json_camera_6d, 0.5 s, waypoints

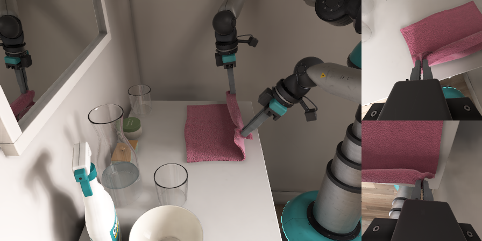R 177 -107 988, 21 81 55, 6 -58 82, 4. L 181 28 801, -49 60 63, 31 -56 77, 4. Camera 585, -4 -81 -58
{"right": {"position": [0.177, -0.107, 0.988], "rotation": [-0.976, 0.135, 0.171, 0.063, -0.575, 0.816], "gripper": 0.004}, "left": {"position": [0.181, 0.028, 0.801], "rotation": [-0.816, -0.573, -0.083, 0.313, -0.557, 0.770], "gripper": 0.004}}

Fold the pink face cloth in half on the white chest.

{"right": {"position": [0.122, -0.092, 0.998], "rotation": [-0.997, 0.001, 0.077, 0.062, -0.576, 0.815], "gripper": 0.005}, "left": {"position": [0.135, 0.043, 0.811], "rotation": [-0.769, -0.625, -0.136, 0.314, -0.553, 0.772], "gripper": 0.005}}
